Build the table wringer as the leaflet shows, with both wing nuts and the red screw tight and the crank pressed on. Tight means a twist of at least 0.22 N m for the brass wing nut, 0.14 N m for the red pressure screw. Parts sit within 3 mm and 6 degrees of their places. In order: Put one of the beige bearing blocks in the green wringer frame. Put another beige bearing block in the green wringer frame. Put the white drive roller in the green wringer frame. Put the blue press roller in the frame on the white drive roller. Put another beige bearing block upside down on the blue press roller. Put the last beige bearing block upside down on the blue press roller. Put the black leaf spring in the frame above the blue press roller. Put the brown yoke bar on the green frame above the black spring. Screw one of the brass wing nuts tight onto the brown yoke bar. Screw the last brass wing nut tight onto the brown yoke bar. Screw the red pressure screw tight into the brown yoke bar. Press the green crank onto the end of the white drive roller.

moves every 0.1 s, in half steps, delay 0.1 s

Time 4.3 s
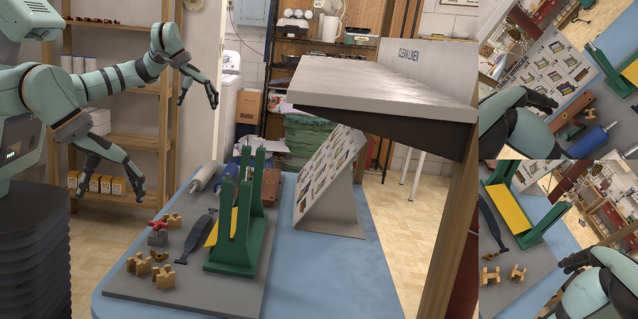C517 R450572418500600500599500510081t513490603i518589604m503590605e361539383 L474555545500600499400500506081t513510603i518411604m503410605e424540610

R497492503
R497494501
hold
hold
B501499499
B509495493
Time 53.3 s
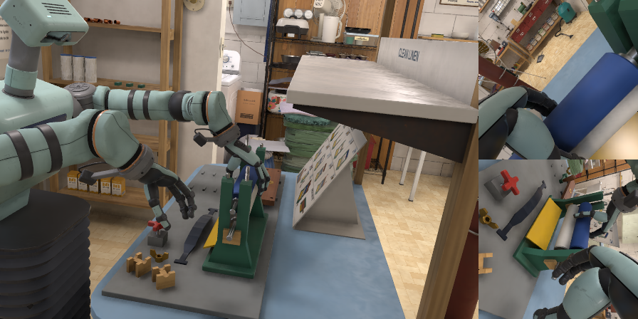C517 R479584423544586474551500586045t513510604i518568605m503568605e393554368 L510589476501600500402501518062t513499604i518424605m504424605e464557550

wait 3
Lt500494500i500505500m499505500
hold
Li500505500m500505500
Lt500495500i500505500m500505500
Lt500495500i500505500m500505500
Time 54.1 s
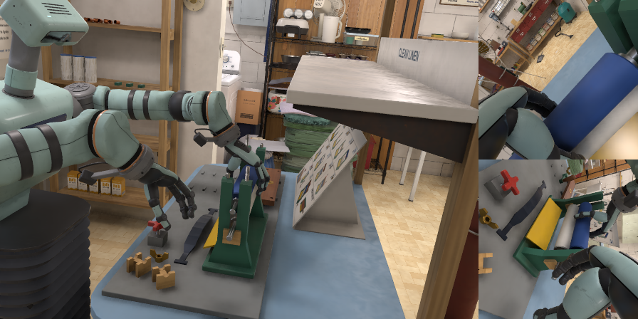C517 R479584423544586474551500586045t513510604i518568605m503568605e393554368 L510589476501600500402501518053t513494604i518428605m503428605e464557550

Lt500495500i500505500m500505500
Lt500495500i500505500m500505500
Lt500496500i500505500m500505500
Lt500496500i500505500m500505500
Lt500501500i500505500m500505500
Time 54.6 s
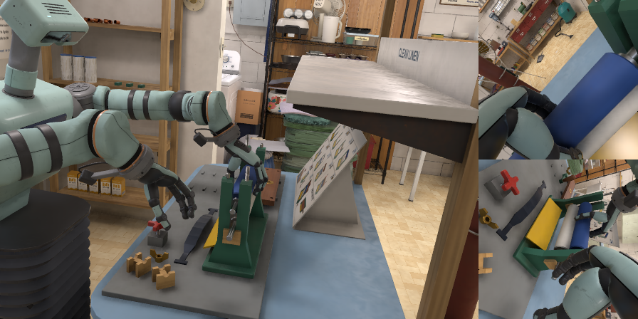C517 R479584423544586474551500586045t513510604i518568605m503568605e393554368 L510589476501600500402501518039t513488604i518436605m503436605e464557550

Li500505500m500505500
Lt500495499i500503499m500502499
Lt501482497i500508498m500504498
Lt502471493i499515496m500507497
Lt503470491i499517495m500509497
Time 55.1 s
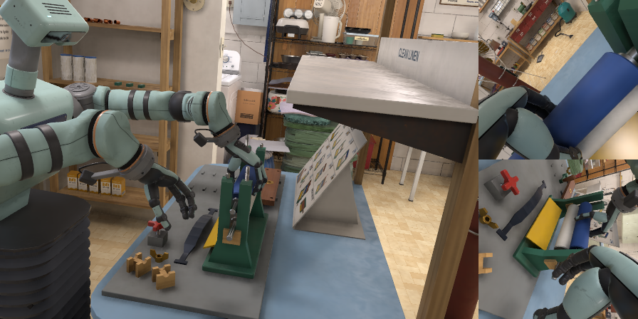C517 R479584423544586474551500586045t513510604i518568605m503568605e393554368 L510589476501600500402501518034t513486604i518439605m503439605e464557550

Lt503471491i499519494m500511497
hold
Lm501512497
Li500520494
hold
L497492501
L497490501
hold
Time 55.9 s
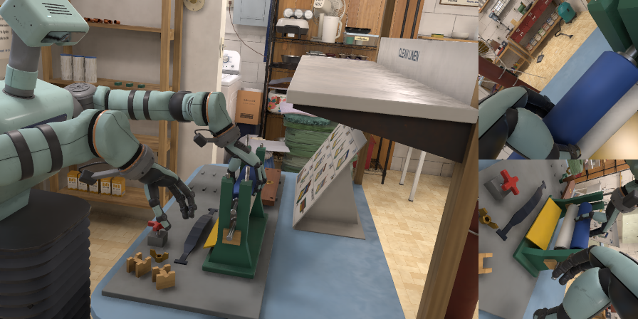C517 R479584423544586474551500586045t513510604i518568605m503568605e393554368 L510589476501600500402501518032t513484604i518440605m504439605e464557550

hold
hold
L497484503
L497478503
L497482503
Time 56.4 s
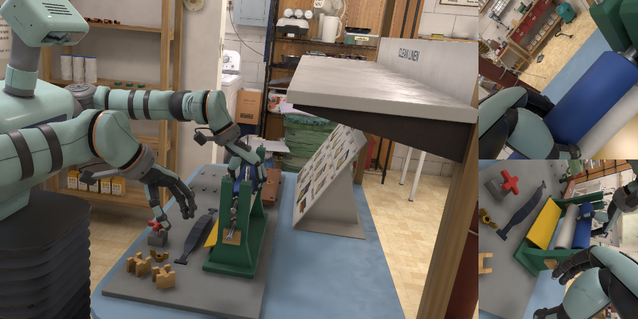C517 R479584423544586474551500586045t513510604i518568605m503568605e393554368 L510588476501600500402501518032t513484604i518440605m504439605e464557550

L498486506
L498490506
L497494503
L497500503
L497506503t501478494i500514496m500508497
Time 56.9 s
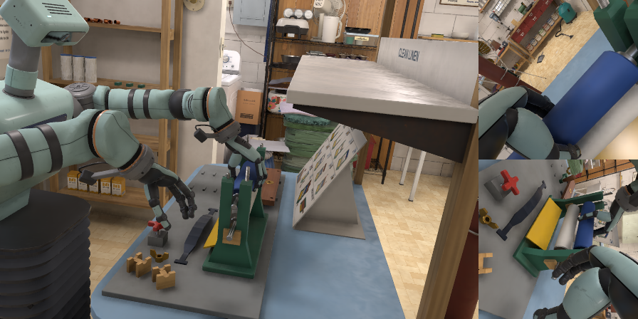C517 R479584423544586474551500586045t513510604i518568605m503568605e393554368 L510587476501600500402501518031t513484604i518440605m504440605e464556550

L497502503t500493499i500505499m500503499
Lt500501500i500499500m500499500
Lt500501500m500499500
Lt500501500i500499500m500498500
Lt500501500i500498500m500498500
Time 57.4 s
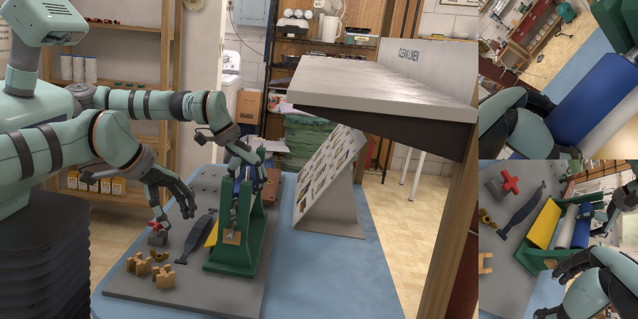C517 R479584423544586474551500586045t513510604i518568605m503568605e393554368 L510588476501600500402501518037t513487604i518438605m504437606e464557551

Lt500503500i500495500m500495500
Lt500509500i499488500m500488499
Lt500514499i499484499m500486499
Lt500509500i500490500m500491500
Lt500504500i500497500m500496500
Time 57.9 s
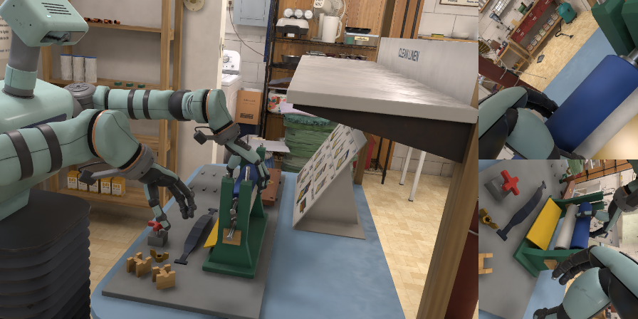C517 R479584423544586474551500586045t513510604i518568605m503568605e393554368 L510588476501600500402501518062t513498604i517423605m504424605e464557550

hold
Lt500499500
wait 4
L497500501
hold
hold
hold
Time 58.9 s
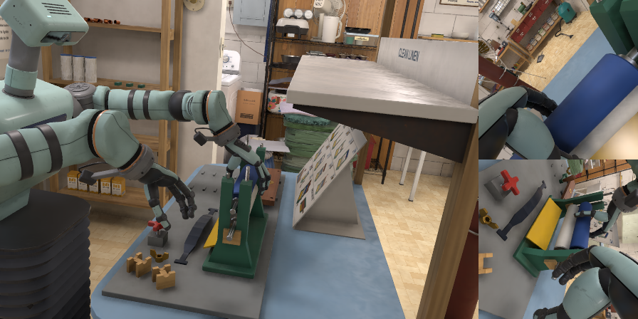C517 R479584423544586474551500586045t513510604i518568605m503568605e393554368 L510588476501600500402501518064t513499604i517422605m504422605e464557550

R498500506500512500500 L499472504
R498506508500524500500 L499446504
R498510508499532497500 L497438503
R497512510499536497500 L496442507
R496510511499538497500 L498452527
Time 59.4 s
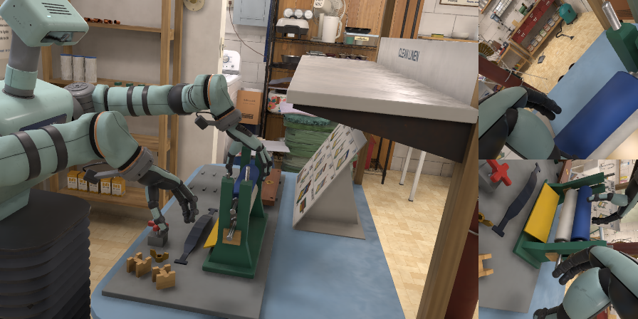C517 R478586423540586467564500577045t513510604i518568605m503568605e395554368 L510580476501600500402501518064t513499604i517423605m504422605e463552549

R499510510497538497500 L500462552
R499512510496538499500 L501458574
R496512511498538499500 L504452585
R497508510498538499500 L503450587
R498510508498538499500 L503454589
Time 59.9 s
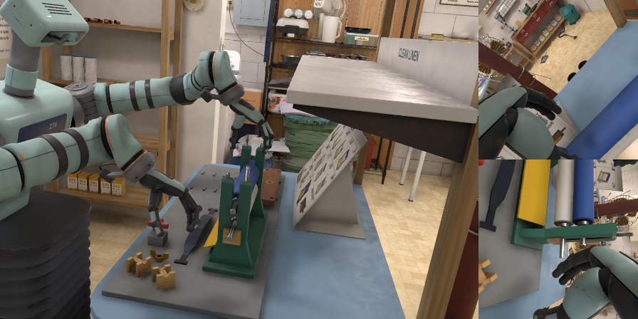C517 R478590425526584453587500549045t513510604i518568605m503568605e405556373 L511568491501600500402501518064t513499604i517423605m504422605e462547562

R500512506497538501500 L498464592
R501512509496538501500 L489478593
R499510510496538501500 L476502589
R499510508497538501500 L463524583499500502500
R498512506498538499500 L454542569
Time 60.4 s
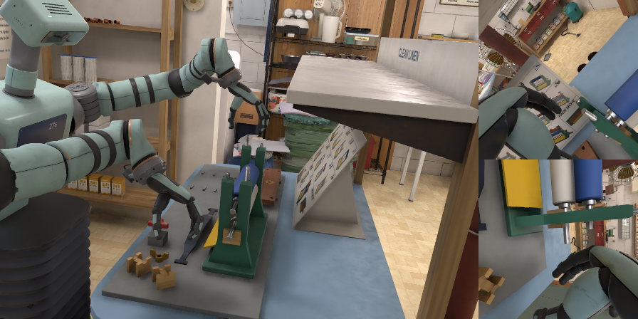C517 R477594426507583445599501514045t513510604i518568605m503568605e417555381 L510561516501600500402501518064t513499604i517423605m504422605e456545583

R499512504498538499500 L453550554
R499512504497538501500 L457548541
R499512504497538501500 L467538531
R499510504496538499500 L480520517
R499510504496538499500m500501500
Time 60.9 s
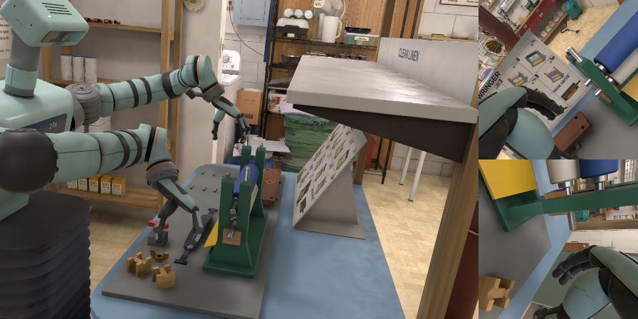C517 R477598428483582445596502474045t513510604i518568605m503568605e426550391 L498574531501600500402501518064t513499604i517423605m504422605e447550601

R497512503497538501500
R497512503499538502500 L498498499
R499510504498538499500
R497510503498536499500
R497512503497536501500e517482545
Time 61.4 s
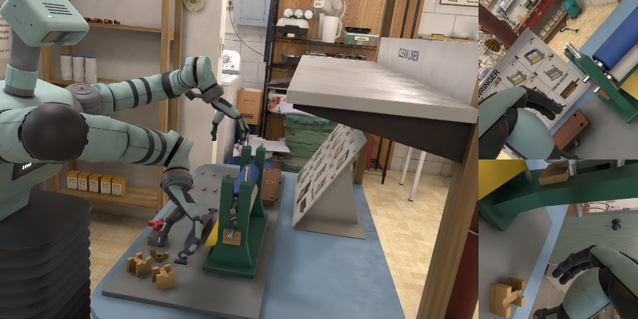C517 R476602429464580452580501440046t512510604i518568605m503569605e433543404 L498575531500600500402500518064t513499604i517423605m504422605e446550602

R497512501497538501500e518484550
R497510501498538499500e516490547
R497510501498534499500e512488546
R497510501498528499500
R499504502498522499500
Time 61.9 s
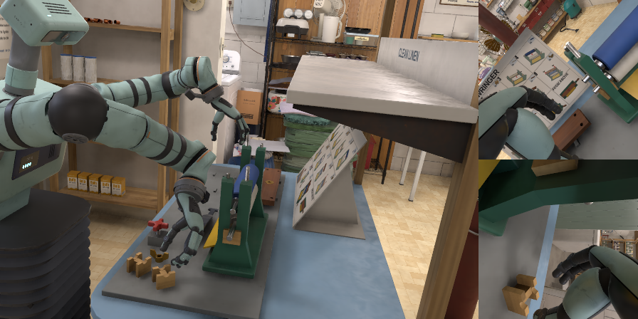C517 R476606430449579466555500416046t512510604i518568605m503569605e437538416 L498575531500600500402500518064t513499604i517423605m504422605e446550602

R498502499500512500500
hold
hold
hold
hold
hold
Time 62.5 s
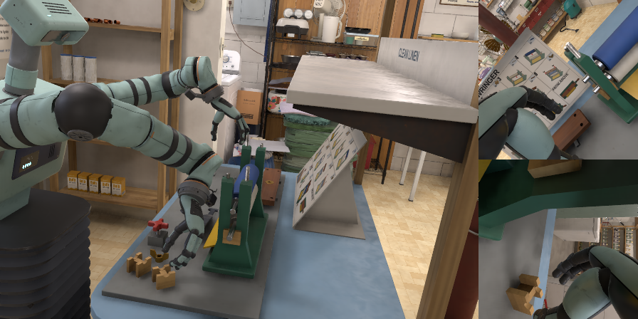C517 R476607431446579470548499412046t512510604i518568605m503569605e438538420 L498575531500600500402500518064t513499604i517423605m504422605e446550602

R497498497 L497496495
hold
hold
hold
R492514498500502500500
R487530494
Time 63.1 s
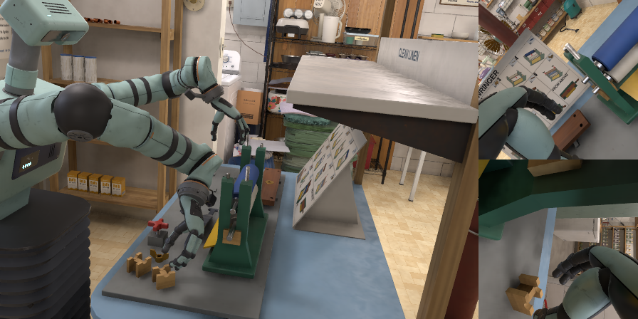C517 R476607430446579470548499412046t512510604i518568605m503569605e438538419 L498575531500600500402500518064t513499604i517423605m504422605e446550601

R487532494
R491526495
R491522495
R493516496
R495508496
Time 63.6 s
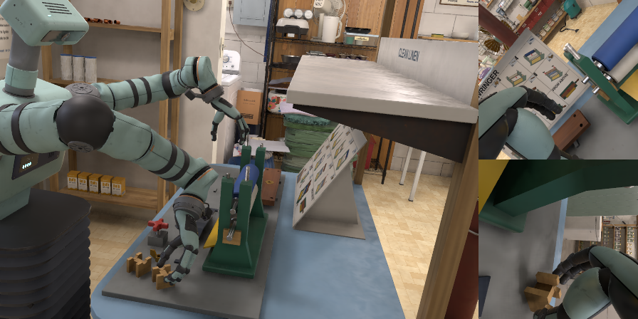C517 R473616429446578470548499412046t512510604i518568605m503569605e439542418 L498575531500600500402500518064t513499604i517423605m504422605e446550601

hold
hold
Rt500503500i500497500m500497500
Rt500505500i500495500m500495500
Rt500505500i500495500m500495500
Rt500505500i500495500m500495500
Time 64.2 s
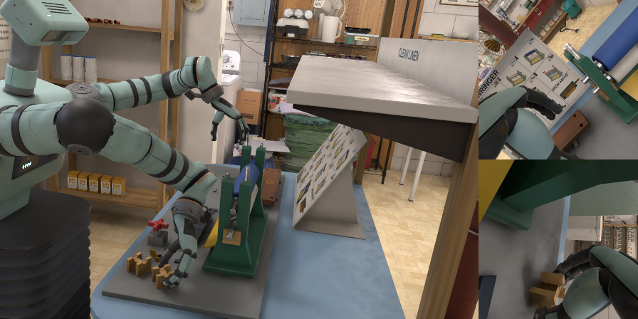C517 R473617429446578470548500412039t513513604i518565606m503565605e439543418 L498575531500600500402500518064t513499604i517423605m504422605e446550601

Rt500504500i500494500m500495500
Rt500504500i500494500m500495500
Rt500501500i500497500m500495500
Rt500499500i500500499m500497500
Rt501508499i499495499m500498499
Rt501516497i499490498m500497499
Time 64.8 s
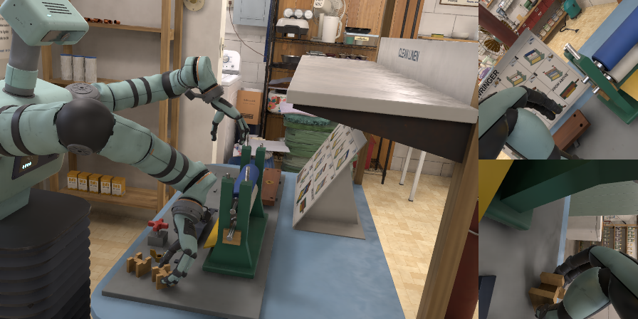C517 R473617429446579470548499412031t513515605i518559606m503559606e439543418 L498575531500600500402500518064t513499604i517423605m504422605e446550601

R496496499t502521495i499487497m500495498
R496480501
R496464501t502520495i500486496m500493498
R496458499e496484499
R498460499t501520495
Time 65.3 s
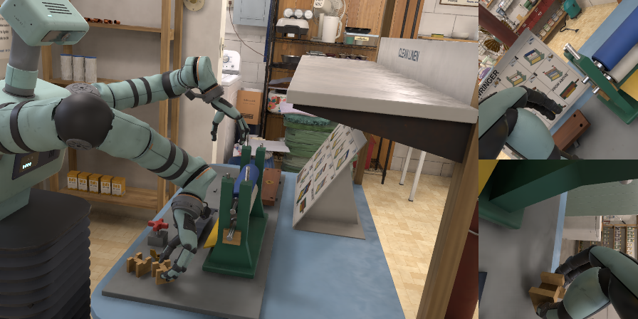C517 R473613429446579470548499412028t513518604i517558605m503559605e438540418 L498575531500600500402500518064t513499604i517423605m504422605e446550601

R498474499
hold
hold
hold
R497496497507498492500
